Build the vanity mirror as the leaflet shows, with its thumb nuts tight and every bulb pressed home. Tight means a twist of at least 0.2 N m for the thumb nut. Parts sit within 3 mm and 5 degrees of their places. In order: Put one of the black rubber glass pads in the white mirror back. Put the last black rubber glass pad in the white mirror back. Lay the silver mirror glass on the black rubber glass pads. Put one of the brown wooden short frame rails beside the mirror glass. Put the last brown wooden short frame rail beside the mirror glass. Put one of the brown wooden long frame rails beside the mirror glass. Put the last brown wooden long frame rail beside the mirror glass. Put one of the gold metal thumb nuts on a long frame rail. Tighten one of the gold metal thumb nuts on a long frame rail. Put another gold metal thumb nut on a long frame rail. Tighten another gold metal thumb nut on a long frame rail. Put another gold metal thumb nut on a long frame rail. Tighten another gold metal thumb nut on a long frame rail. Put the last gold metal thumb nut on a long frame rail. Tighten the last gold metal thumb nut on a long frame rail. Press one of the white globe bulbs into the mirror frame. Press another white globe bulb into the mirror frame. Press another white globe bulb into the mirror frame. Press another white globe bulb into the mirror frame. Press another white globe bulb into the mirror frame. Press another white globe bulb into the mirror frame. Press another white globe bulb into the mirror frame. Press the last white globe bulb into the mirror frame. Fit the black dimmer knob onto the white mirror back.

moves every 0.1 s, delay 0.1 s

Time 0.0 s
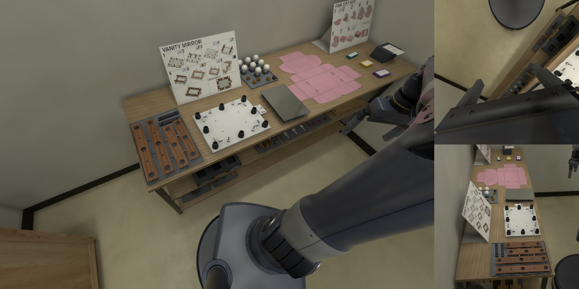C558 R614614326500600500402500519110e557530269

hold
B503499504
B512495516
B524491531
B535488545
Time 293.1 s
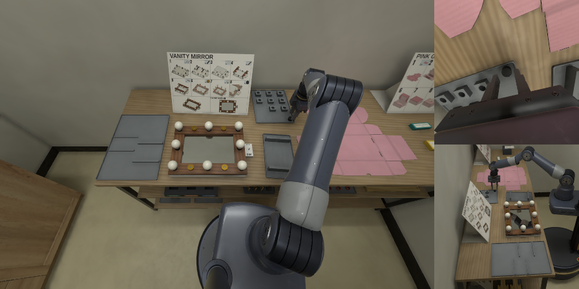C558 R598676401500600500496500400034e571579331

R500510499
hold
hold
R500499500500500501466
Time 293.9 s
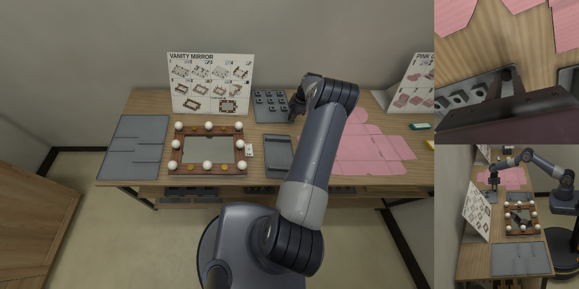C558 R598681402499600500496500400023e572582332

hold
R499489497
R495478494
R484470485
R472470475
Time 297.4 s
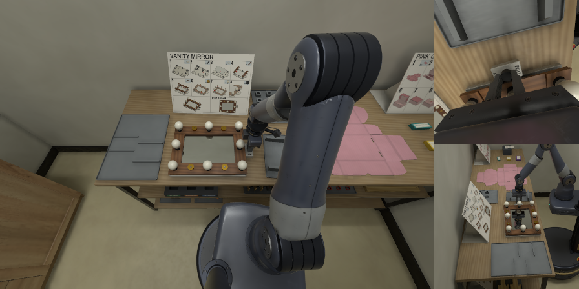C558 R536674351500600500500500400023e539544306

R500506500
hold
R500504500
R500502500
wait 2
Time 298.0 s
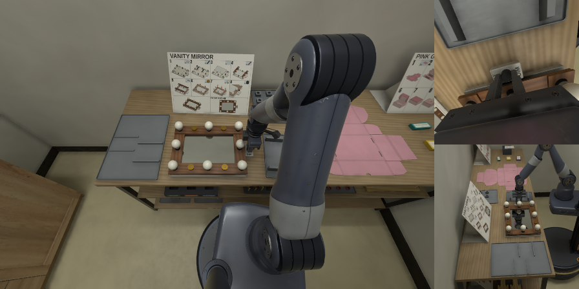C558 R536676351500600500500500400023e539545307

R500502500500500500516
hold
hold
hold
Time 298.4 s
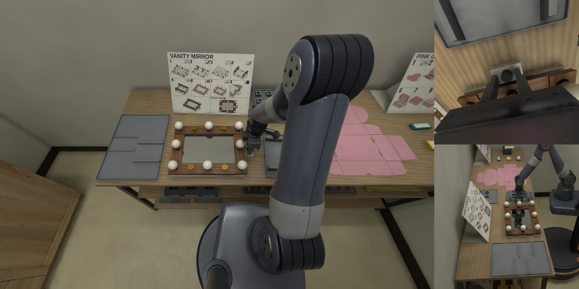C558 R536676351500600500500500400039e539545307

R500494499
R500486499
R501475500500500500521
R501463500
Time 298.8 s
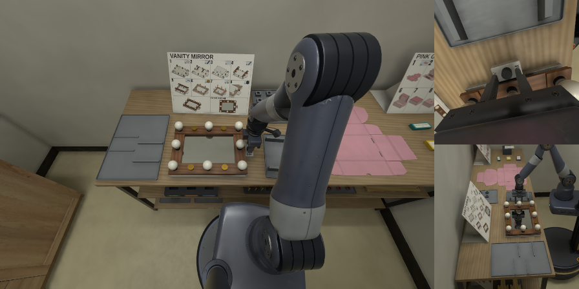C558 R536672351500600500500500400039e539544305

R501457500
R501457499
R501464499
R500474499
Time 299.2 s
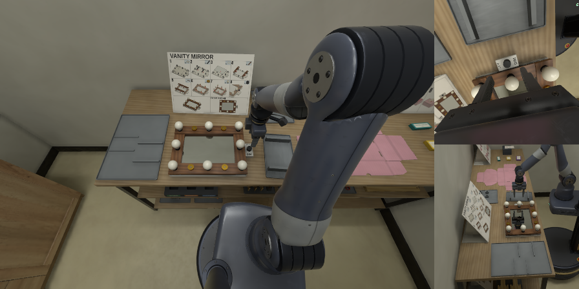C558 R536654351500600500500500400060e540536293

R500485499
R500494500
hold
hold
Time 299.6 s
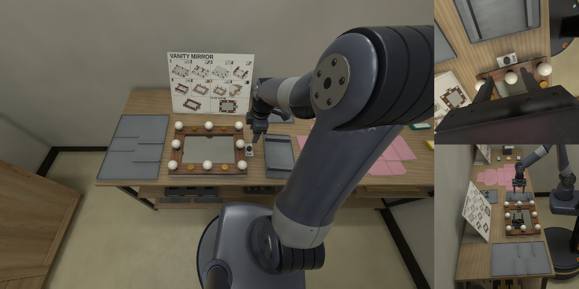C558 R536649351500600500500500400060e540534288

hold
hold
hold
hold
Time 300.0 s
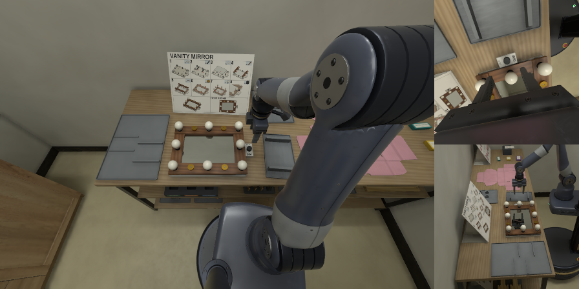C558 R536649351500600500500500400060e540534288

hold
hold
hold
hold
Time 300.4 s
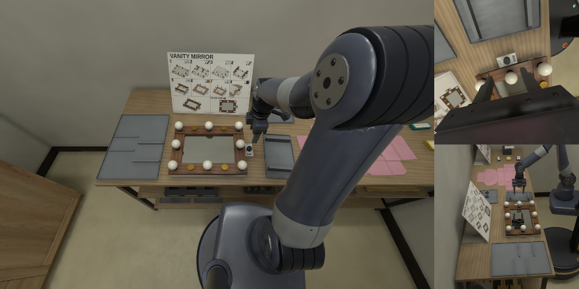C558 R536649351500600500500500400060e540534288

done
